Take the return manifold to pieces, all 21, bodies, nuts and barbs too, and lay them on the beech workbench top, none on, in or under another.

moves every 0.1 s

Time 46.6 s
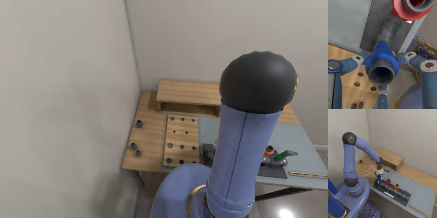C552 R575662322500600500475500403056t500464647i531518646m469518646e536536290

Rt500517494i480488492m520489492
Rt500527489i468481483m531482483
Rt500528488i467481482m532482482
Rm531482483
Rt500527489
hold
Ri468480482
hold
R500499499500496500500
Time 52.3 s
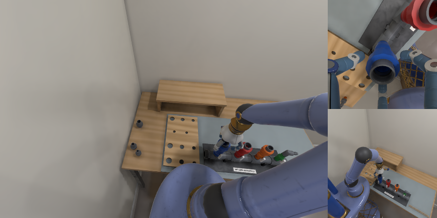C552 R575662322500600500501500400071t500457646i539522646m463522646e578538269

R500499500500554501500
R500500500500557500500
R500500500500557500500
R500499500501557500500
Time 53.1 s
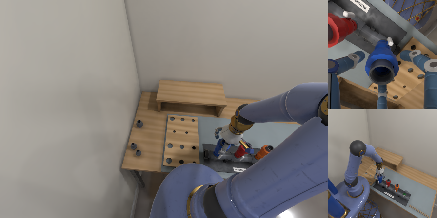C552 R575662322500600500401500512072t500456647i538522647m462522647e565534274

R500500499500556501500
R500500500500557500500
R500500500500557500500
R500499500500557500500
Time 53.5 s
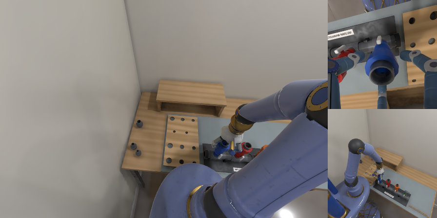C552 R575662322500600500442500581072t500456647i538522647m462522647e561533276

R500499500501557501500
R500500500501557501500
R500500500500557500500
R500500500500556500500
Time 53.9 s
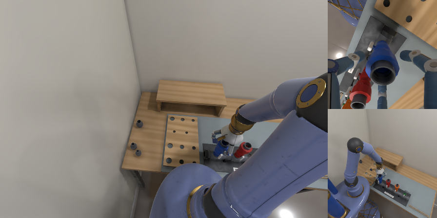C552 R574662322500600500510500600072t500456647i538522647m462522647e558533277

R500500500500557500500
R500500500501557501500
R500500500501556501500
R500500500500557500500
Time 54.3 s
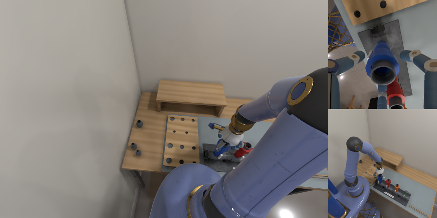C552 R574662322500600500585500552072t500456647i538522647m462522647e556533278

R500500500500557500500
R500500500501557500500e499500501
R500499499501557500500
R500499499500557501500
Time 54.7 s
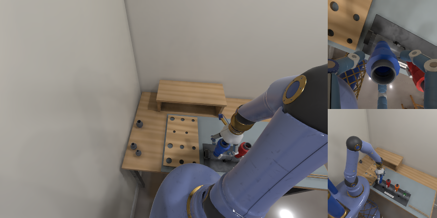C552 R574662322500600500596500472072t500456647i538522647m462522647e555533279

R500500500500557501500
R500500500500557500500
R500500500501557500500
R500500500501557500500
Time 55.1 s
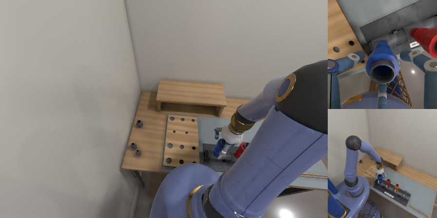C552 R574662322500600500554500416072t500456647i538522647m462522647e553533280

R500500500500556500500
R500500500500553500500
R500500500500534500500
hold
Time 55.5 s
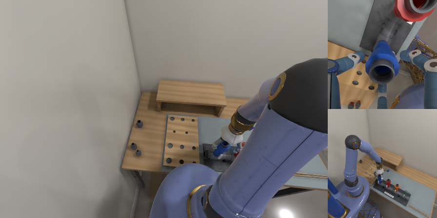C552 R575662322500600500477500403072t500456647i538522647m462522647e551533281

R500499500500502500500
Rt500503500i497499500m503499500
R500500500t500509500i492496500m508496500
Rt500512500i489494500m511494500
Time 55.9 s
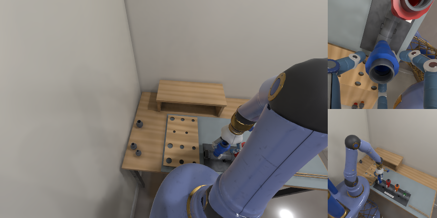C552 R574662322500600500475500403069t500458647i537521647m463521647e551533281

Rt500504499i494497499m505497499
Rt500512496i485491495m515491495
Rt500523491i472484487m527484487
Rt500530487i465480480m534480481
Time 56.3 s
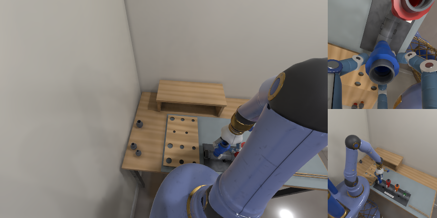C552 R575662322500600500475500403054t500465646i531518646m470517646e551533281

Ri466480481
Rt500528488m532481482
hold
Rt500527489i467480482
hold
hold
R500498499
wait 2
R499497499500477500500
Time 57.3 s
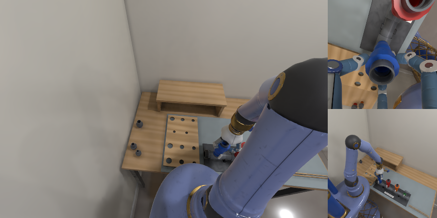C552 R575662322500600500475500403053t500465646i530517646m471517646e551533281

R499497500500454500500
R500497500500443500500
R500497499500443499500
R500497499500443499500
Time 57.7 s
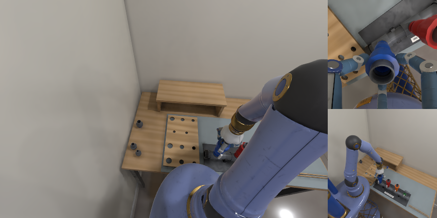C552 R575662322500600500546500411053t500466646i530518646m471517646e552533280

R499497500499443500500
R499497500499443500500
R499497500500443500500
R499497499500443500500i468478482
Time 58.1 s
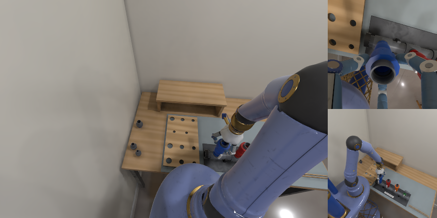C552 R574662322500600500596500473053t500466646i530518646m471517646e554533280

R500498499500443499500e506500494
R499498500500443499500
R499497500500443500500
R499497500499443500500
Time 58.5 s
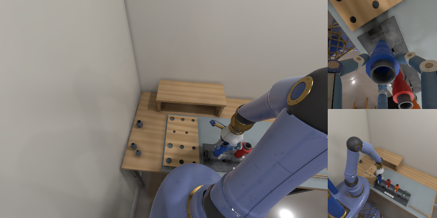C552 R574662322500600500585500553052t500466646i530518646m471517646e556533278

R499498500499443499500
R499498500500443499500
R499497500500443500500
R499497499500443500500
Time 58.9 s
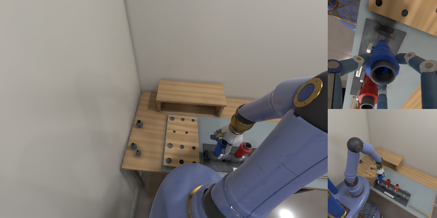C552 R575662322500600500519500598052t500466646i530517646m470517646e558533277

R499498499500443499500
R499498500500443499500
R499497500499443499500
R499497500499443499500e508500494
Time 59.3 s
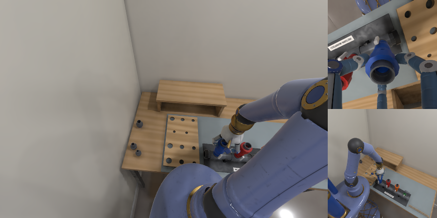C552 R575662322500600500441500581052t500466646i529517646m470517646e560533276

R499498499500443500500
R499498499500443500500i469479482m534482482
R499497500500443499500
R499497500500443499500
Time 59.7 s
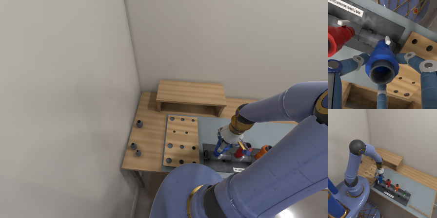C552 R574661322500600500401500511052t500465646i530517646m470517646e564533274

R499498499500443500500
R500498499500443500500
R499497500500443499500
R499497500500443499500
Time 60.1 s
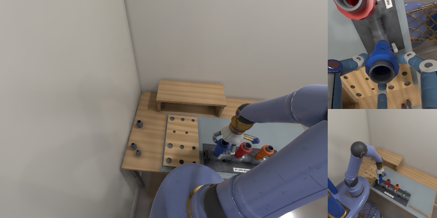C552 R575661322500600500418500442052t500465646i530517646m470517646e569534272

R499498500500443500500
R499498499500443500500e526508487
R499498500500447500500t500521493i475484488m525486488e539515482
R500498500500466500500t500507498i491494497m509495497e531513485
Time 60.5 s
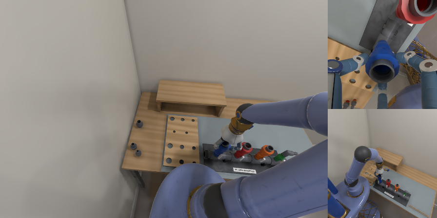C552 R574661321500600499486500401052t500465646i531516646m471517646e580538268

R500498500501487500500t500499500i500501500m499500500
Rt500499500i501501500m499500500
Rt500499500i501501500m499501500
Rt500498500i501501500m498501500
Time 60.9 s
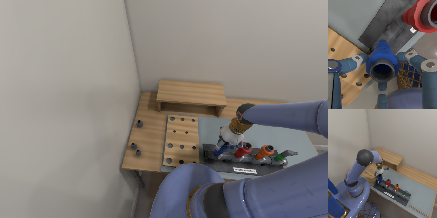C552 R574661322500600500507500400058t500463646i533518646m469518646e583539266

Rt500495500i504503500m494503500
Rt500493500i506504500m493504500
Rt500495500i504503500
Ri502502500
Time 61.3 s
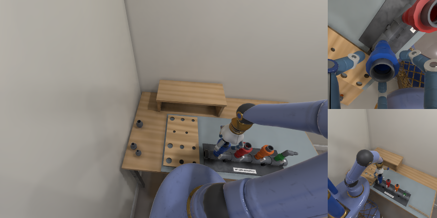C552 R574661322500600500507500400071t500457646i538521646m462522646e583539266

R500499500500504500500e502501500
R500499500500523500500e501500500
R500500500500544500500
R500500500500554501500
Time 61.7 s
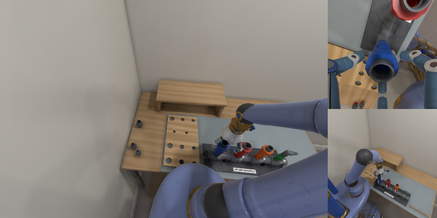C552 R574661322500600500465500406071t500456646i538522646m462522646e581539267

R499500500500556501500
R500500500500557500500
R500500500500557500500
R500499500500556500500
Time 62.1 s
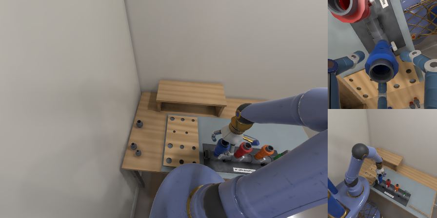C552 R574661322500600500407500462071t500456646i538522646m462522646e572535270

R500499500500557501500
R500499500501556500500
R500500500500557500500
R500500500500556501500
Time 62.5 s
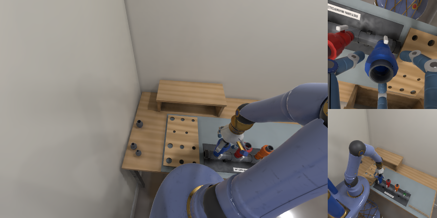C552 R574661322500600500409500542071t500456646i538522646m462522646e566533273

R500500500500556501500
R500500500501557500500
R500500500500557500500
R500499500500556501500
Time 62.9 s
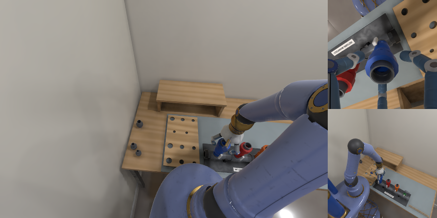C552 R575661322500600500469500595071t500456646i538522646m462522646e562533275

R501499500500557501500
R500500500500557500500
R500500500500557500500
R500500500501556500500
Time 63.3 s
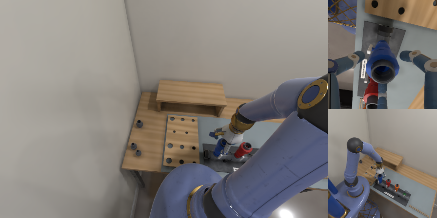C552 R575661322500600500549500587071t500456646i538522646m462522646e559533276

R500500500501556500500
R500500500501557500500
R500500500500557501500
R500500500500557501500
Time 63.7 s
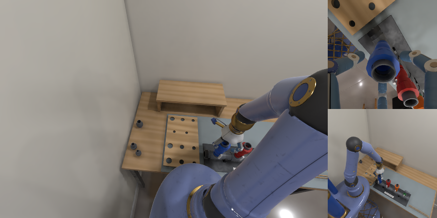C552 R574661322500600500597500523071t500456646i538522646m462522646e556532277

R500499500501556500500e498500500
R500499500501557500500
R500500499500557500500
R500500500500556500500
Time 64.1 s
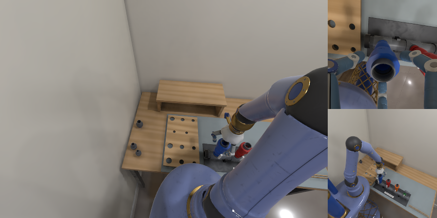C552 R574661322500600500583500444071t500456646i538522646m462522646e555532278

R500500500501557500500
R500500500501557500500
R500500500500556501500
R500500500500556501500
